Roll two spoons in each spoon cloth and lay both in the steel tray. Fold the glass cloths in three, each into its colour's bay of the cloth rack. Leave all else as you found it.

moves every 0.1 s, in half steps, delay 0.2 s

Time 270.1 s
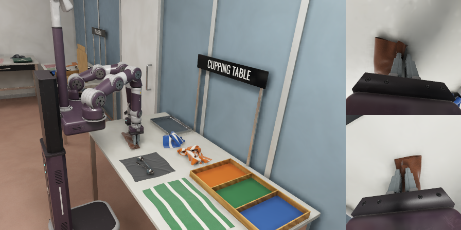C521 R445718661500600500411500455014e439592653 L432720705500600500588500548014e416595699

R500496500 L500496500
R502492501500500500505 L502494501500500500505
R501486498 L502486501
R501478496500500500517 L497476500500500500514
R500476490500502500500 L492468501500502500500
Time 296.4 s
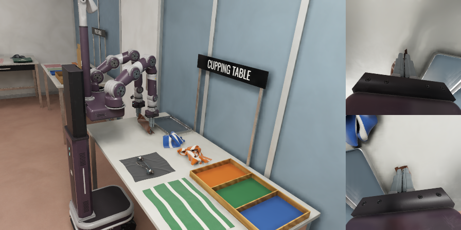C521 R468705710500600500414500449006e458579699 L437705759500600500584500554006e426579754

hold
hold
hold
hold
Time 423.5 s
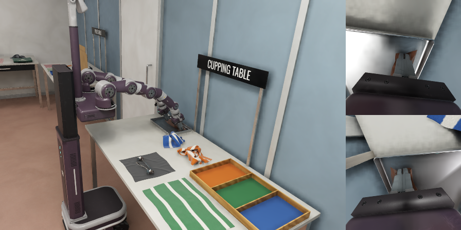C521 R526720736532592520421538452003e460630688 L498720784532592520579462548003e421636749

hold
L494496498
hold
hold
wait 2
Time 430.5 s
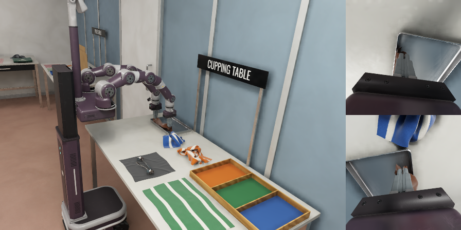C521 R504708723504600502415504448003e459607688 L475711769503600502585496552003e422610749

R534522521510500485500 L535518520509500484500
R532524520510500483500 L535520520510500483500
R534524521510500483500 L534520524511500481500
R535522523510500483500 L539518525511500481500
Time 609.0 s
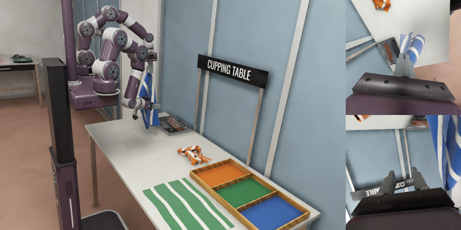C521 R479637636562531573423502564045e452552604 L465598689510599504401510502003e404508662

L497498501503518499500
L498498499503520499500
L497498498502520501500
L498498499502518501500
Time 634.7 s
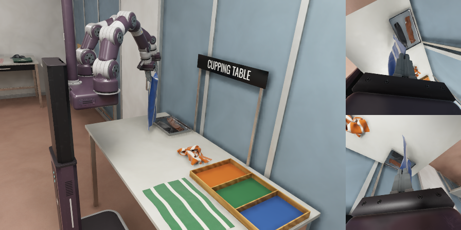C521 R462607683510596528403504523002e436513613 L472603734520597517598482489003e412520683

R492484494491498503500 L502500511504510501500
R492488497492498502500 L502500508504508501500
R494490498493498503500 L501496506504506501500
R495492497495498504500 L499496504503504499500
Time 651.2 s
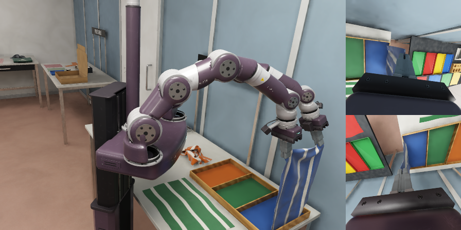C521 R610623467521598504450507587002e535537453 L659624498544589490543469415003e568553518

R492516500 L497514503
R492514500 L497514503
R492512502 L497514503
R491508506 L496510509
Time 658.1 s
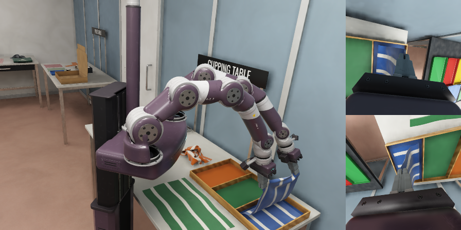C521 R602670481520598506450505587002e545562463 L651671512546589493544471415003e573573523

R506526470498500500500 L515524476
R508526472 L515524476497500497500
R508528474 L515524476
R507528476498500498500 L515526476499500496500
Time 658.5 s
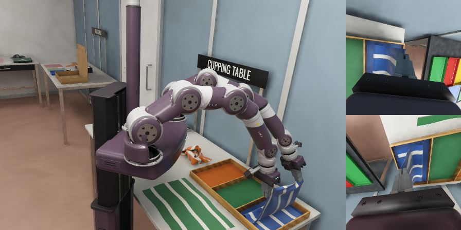C521 R605676475520598505450505586002e548568460 L655677506547588491543469415003e575581520

R506526474 L515526476499500494500
R506524472 L513524475
R508524472498502500500 L513524475497500497500
R506524472 L513524477
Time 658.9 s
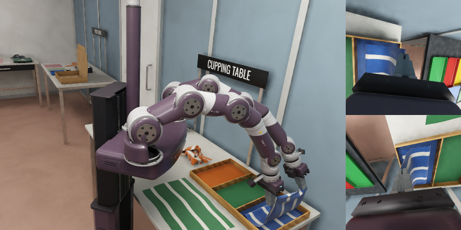C521 R608682470521598505450507586002e550574457 L658683501548587490542467416003e576590518

R504518481 L511518485
R501510487 L507510492
R498506490 L505504495
R494506493 L503504495
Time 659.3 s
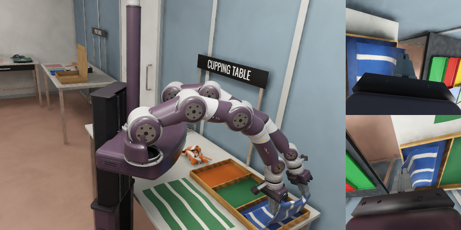C521 R611686466520598504450507587002e551579455 L660688497548587489542466416003e576598516

R495504495 L502502498500500498500
hold
hold
hold
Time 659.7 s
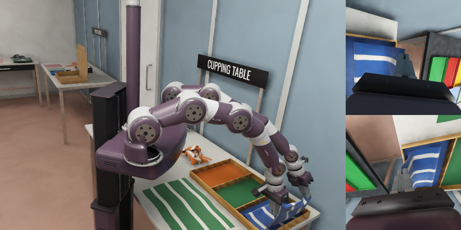C521 R611687465521598504451507587002e552580455 L661689496548587488542466416003e576600516

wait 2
R492504500 L498498502
R492508500 L499500504502500498500
R492512502 L499506504
R492514502 L499510506
R492514502 L499512506
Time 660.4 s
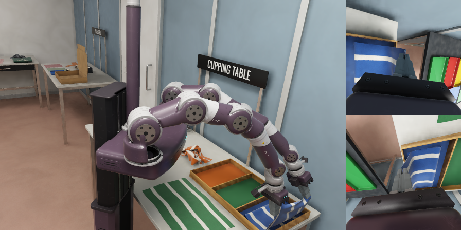C521 R611688465521598504451507587002e552582455 L661689496548587489542466416003e576601516

R491514504 L497512507
R486516509 L491516514
R483518516 L488516521502500500500
R480518519 L487514523504500499500
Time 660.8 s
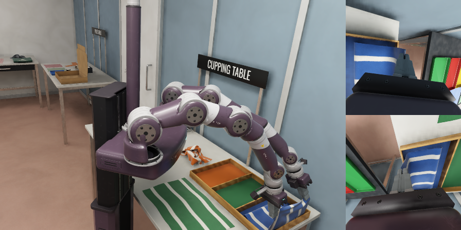C521 R610692466520598504451507587002e552585456 L660693497548587489542466416003e576603517

R480518519 L485516524504498499500
R480520519502498502500 L487516523
R480520519 L486516521502500502500
R480518519 L486516521504500501500
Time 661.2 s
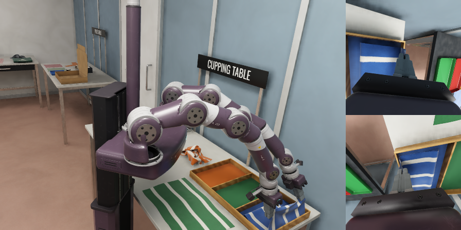C521 R607697471520598504450507586002e551588459 L657697503548587490543467416003e575604519

R480518519 L489518523504498501500
R482518518500500502500 L489518523
R482520520 L489516523502500500500
R482520520 L489516523504500499500
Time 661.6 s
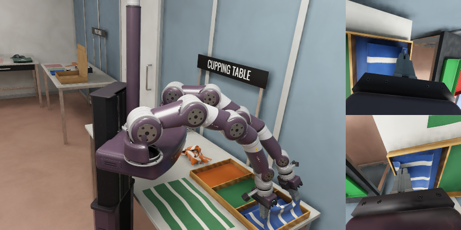C521 R604701476520598505450506586002e550591462 L654702507546589492544470415003e575606521

R482518520502500502500 L487518523
R480518519 L487518523502498502500
R480520519 L487518523
R480520521 L489516523502500500500
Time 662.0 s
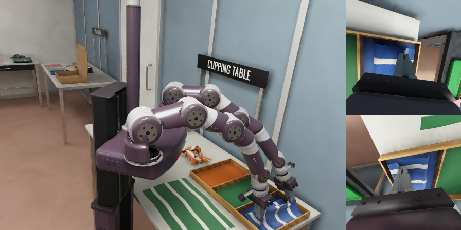C521 R602705480519598506450505586002e549595464 L652706511545589493544471415003e575608523

R482518518 L488516521504500499500
R483514516500500502500 L488512521504500501500
R481514515 L490510519
R483512516500500502500 L490510519502498502500
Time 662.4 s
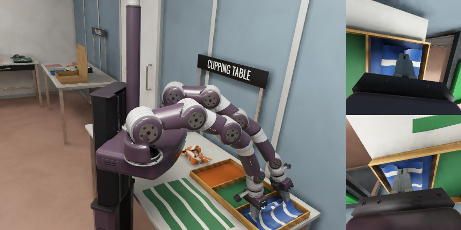C521 R599710484519598506450505586002e548598467 L649710516543590495545473415003e574609525

R483512516 L490510519502498502500
R483512516500500502500 L492508518502500502500
R487510513 L491508516502500502500
R489512507500500502500 L496508511
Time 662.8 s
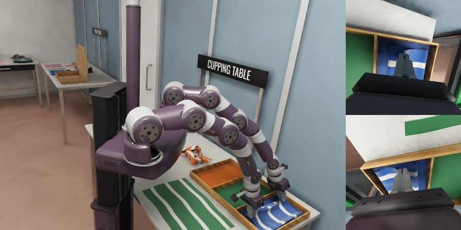C521 R597713488517598506450504586002e547601470 L647713520541591496546475414002e574611527

R492512500 L499508504
R493512497 L500510502
R493510497 L502508500
R493508497 L500506500
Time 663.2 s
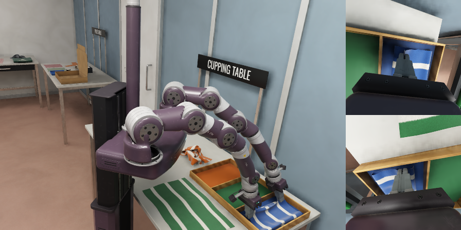C521 R596715490516598506450503586002e546605470 L646716521540592496546476414002e573614527

R493506497 L502502500
L500500500
L500498500
hold
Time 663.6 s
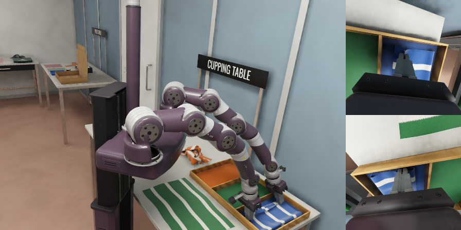C521 R596717490516598506450503586002e546606470 L646718521540592496546476414002e573616527

hold
R493498497500500500508 L500496502502500500514
L500496502502500500507
R498496500
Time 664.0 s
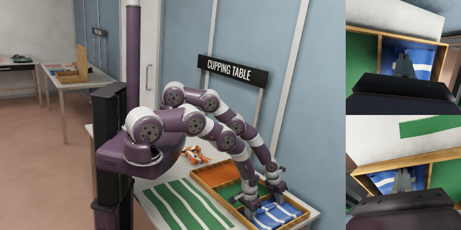C521 R596717489516599506450503586008e546606470 L646718521540591497546477414017e573616527

L498496498500500498500
R498498498500500500508 L498496498500500498509
R498496498 L496496499
hold
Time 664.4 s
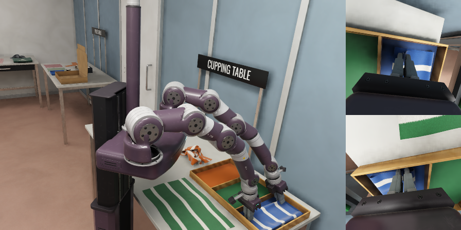C521 R596717489516598506450503586018e546606470 L646718521541591497546476414018e573616527

hold
R498498498500500500509 L498496498500500500509
hold
R498496498502500500509 L496494499500500500509
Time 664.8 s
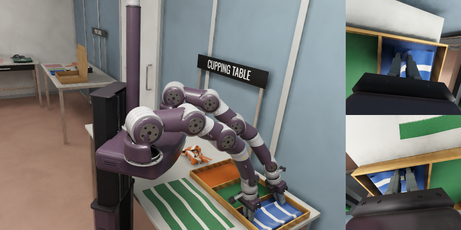C521 R596717489516599506450503586027e546606470 L646718521541591497546476414027e573616527

hold
R496496501500500500500
R495496503
R493496506 L496496501
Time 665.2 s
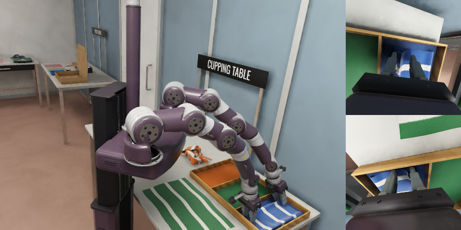C521 R596717489516598506450503586036e546605470 L646717521541591497546476414036e573615527

R492492508 L495490503
R492486508 L495484503
R495480505 L496478501
R496474501 L496474499
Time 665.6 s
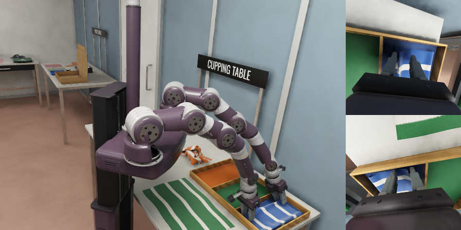C521 R595715491516598506450503586036e546603471 L646716522541591497546476414036e573613528

R498464498 L498468498
R495460497 L500462498
R496464499 L498462498
R498472498 L496468501
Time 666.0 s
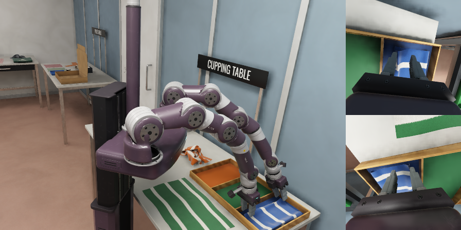C521 R594708492516598507450503586036e546596472 L646709522541591497546476414036e575605527

R500484498 L498480500e498492500
R498494498
hold
hold
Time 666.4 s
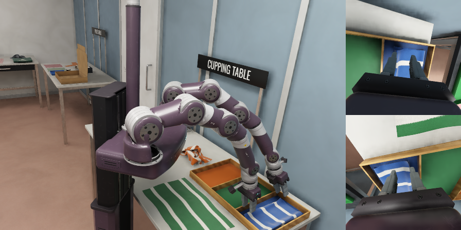C521 R594705491516598506450503586036e546592472 L646705522541591497546476414036e575602528

hold
hold
R500498500 L498496498
L500496498
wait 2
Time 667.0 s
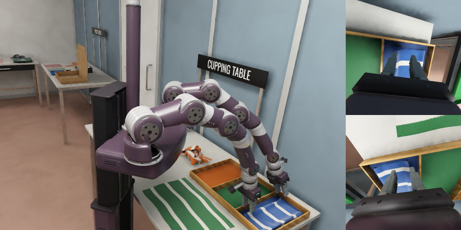C521 R595705492516599506450503586036e547592472 L646705522541591497546476414036e575602528

hold
R492490492 L492490493
R486482485500500500503 L487484487500500502503
R481476478498500502500 L481474480499500504500
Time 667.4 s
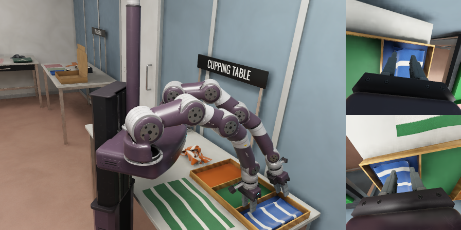C521 R594704491516598506450503586036e547591471 L646705522541591497546476414036e575601527

R478470474498500502495 L476468475499500506494
R472462467498500502500 L470458468499500506500
R467456460498500502500 L465454461498500509500
R459462456497500505500 L461462453498502511500
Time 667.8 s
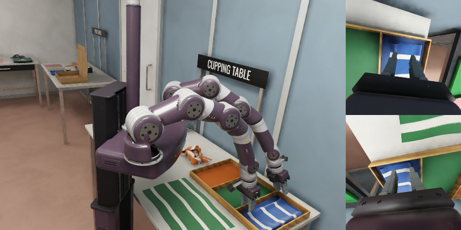C521 R590698485515599506450503586034e546582469 L641698516537593496547478414033e574592524

R455472453 L456474448498502511500
R453482447497500505500 L451482445498500511500
R451490445497502505503 L448490442496500511500
R451496445497502505500 L448494442496500511500
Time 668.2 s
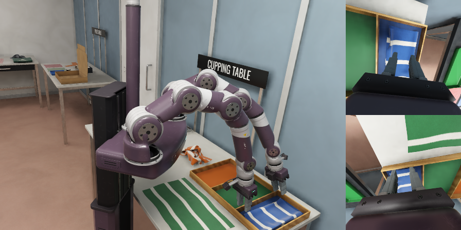C521 R581691475513599504449503586034e545571464 L632692505530595494548480415033e572583518

R451496445497500505496 L446496442499502513503
R453496445497500505500 L446496442501502512500
R453496445497500505500 L448496442501500512496
R450496443497500505500 L450496441500500510500
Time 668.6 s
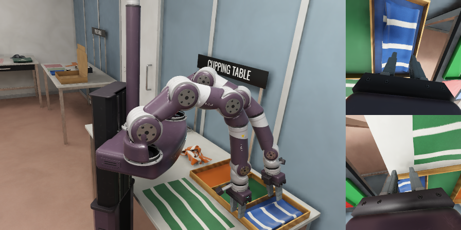C521 R571691463510600502450503586032e544567457 L621691493522597493549483414036e569579510

R453496445 L452494441500500510500
R453496445499500504500 L451494443501500512500
R452496443497500505500 L449492448500500510500
R453496445499500504500 L449494448502502510500
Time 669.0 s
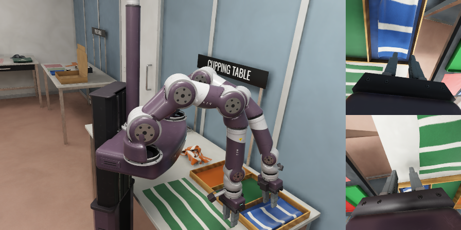C521 R560690450507600501450503586032e543564449 L611690480514599494550488415032e565577501

R453494445499500504503 L449494446502502510500
R453494445497500505500 L453494447502500510500
R455494444497500505496 L456496448504500509500
R460494451499500504500 L457496452504500509500
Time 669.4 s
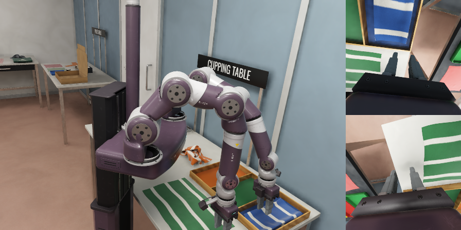C521 R548689436503600500449501586035e538563438 L599689466507600497551494414032e561576493

R467494460 L460494460504500507500
R474496467498500502500 L468496468503500505500
R477498472499500504500 L474498473501500504500
R483498479 L479498480501500504500
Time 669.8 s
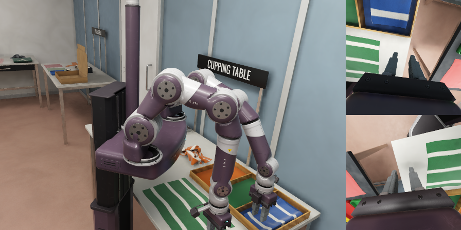C521 R542689428501600500449500586031e533562430 L592689458502600500551499414032e557577487

R489496486 L487498487
R496496493
hold
hold
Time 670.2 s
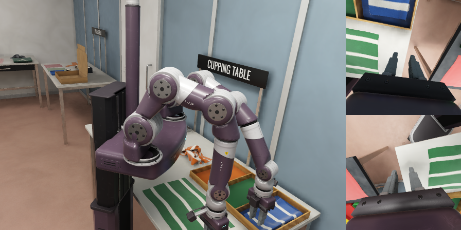C521 R539689424500600500449500586031e531562427 L589689454500600501551500414032e555578484

hold
hold
hold
R499500504 L499500504
hold
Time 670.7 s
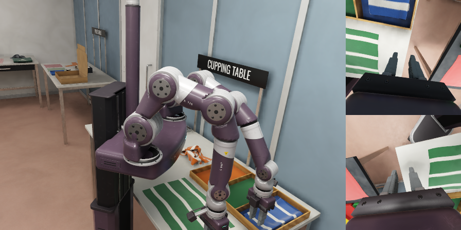C521 R539688424500600500449500586031e531562427 L589689455500600500551500414032e556578484

hold
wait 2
B499501500
R498498502 B498502500
B498503500
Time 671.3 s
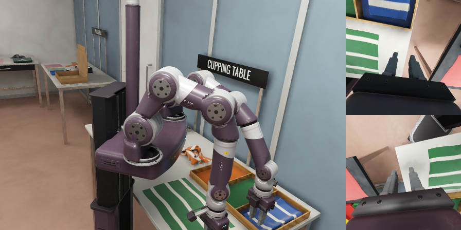C521 R540689425500600500449500586031e531562428 L589689455500600500551500414032e556578485

B497503500
B496504500
B495505500
B494506500
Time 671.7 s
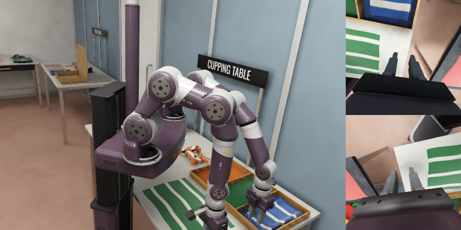C521 R539689426500600500449500586031e530562429 L588689456500600500551500414032e555578487

B494506500
B494507500
B493507500
B493507500
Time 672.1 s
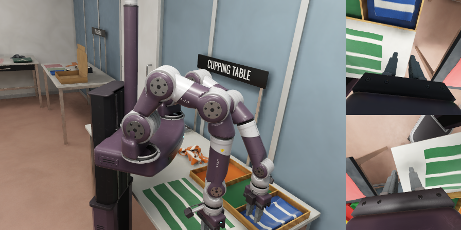C521 R537689430500600500449500586031e528562433 L586689460500600500551500414032e553578490

B493508500
B493508500
B493507500
B493507500
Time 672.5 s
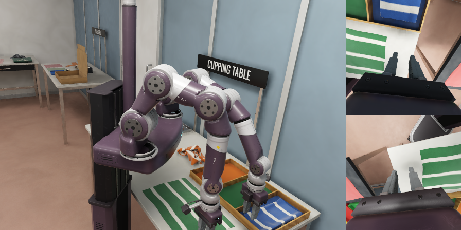C521 R535689434500600500449500586031e526562437 L584689464500600500551500414032e551578494

B494507500
B494506500
B494505500
B495505500
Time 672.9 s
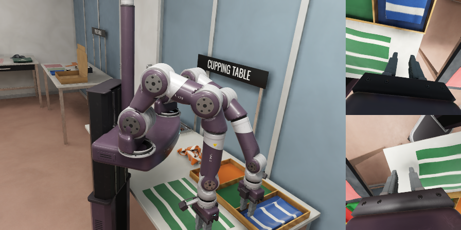C521 R533689438500600500449500586031e524562440 L582689468500600500551500414032e549578498

B496504501
B497503501
B498503500
B498502499
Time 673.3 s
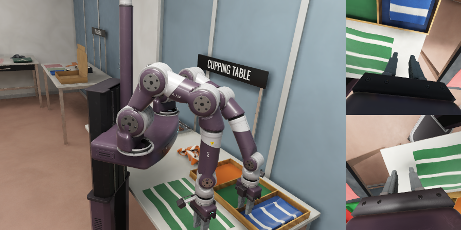C521 R531689440500600500449500586031e523562443 L581689470500600500551500414032e547578500

hold
hold
hold
hold
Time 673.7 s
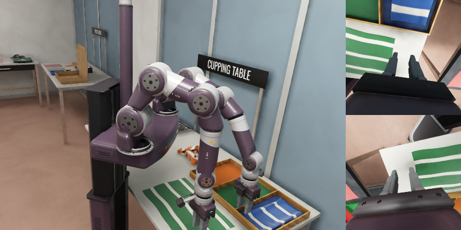C521 R531689441500600500449500586031e522562443 L580689471500600500551500414032e547578500

hold
hold
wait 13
R498504502e502508500 L498504502e500508500
R498520502e502522500 L498520502e500522500
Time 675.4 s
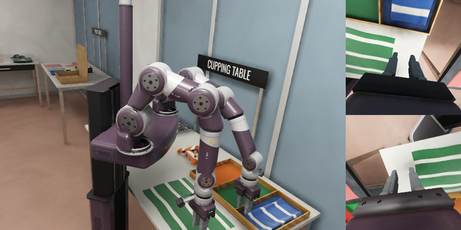C521 R531689441500600500449500586031e522562443 L580689471500600500551500414032e547578500

R498536502e502538500 L498536502e502538500
R498544500e500546500 L498544500e502546500
R498546500e500548500 L498544500e500548500
R498538502e502542500 L498538502e500542500
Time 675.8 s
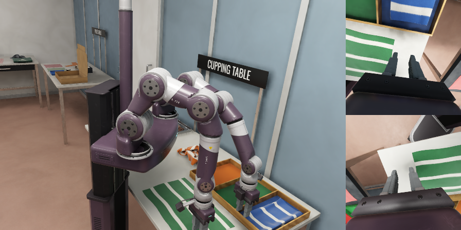C521 R531696441500600500449500586031e522570443 L580697471500600500551500414032e547585500

R498526502e502528500 L498526502e500530502
hold
Re500502500 Le500504500
hold
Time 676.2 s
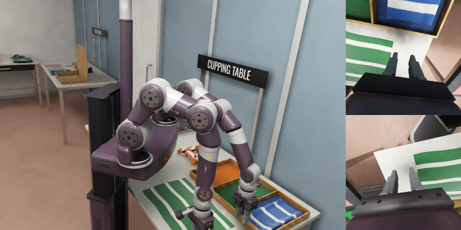C521 R531702441500600500449500586031e522576443 L580703471500600500551500414032e547592501

hold
hold
B495503500
B484509500
B474515501
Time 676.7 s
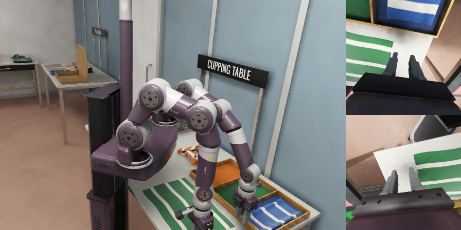C521 R531702441500600500449500586031e521576444 L580703471500600500551500414032e546592501

B470518501
B475514500
B488507500
hold
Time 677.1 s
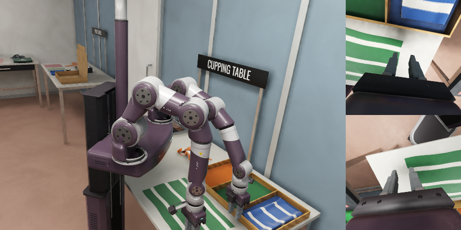C521 R521702451500600500449500586031e512576454 L571702481501600500551500414032e537591511

hold
hold
hold
hold
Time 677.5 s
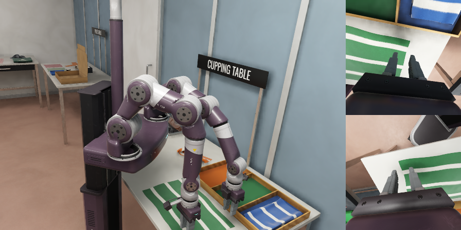C521 R522703451500600500449500586031e512576454 L571703481500600501551501414032e537592511

hold
hold
hold
hold
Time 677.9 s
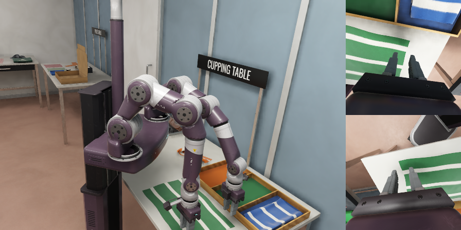C521 R520702452500600500449500586031e512576454 L570702482501600500551500414032e537592511

R498506502 L498504502
R499514504 L499512504
R501522506 L503520505
R502528508 L508526507
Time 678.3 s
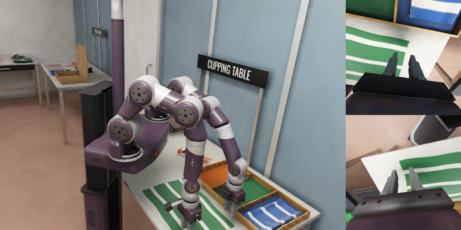C521 R521704451500600500449500586031e512578454 L570704482500600500551500414032e537593511

R502530508 L508530508
R506528507 L506530507
R503528505 L503532505
R499528506 L503532503
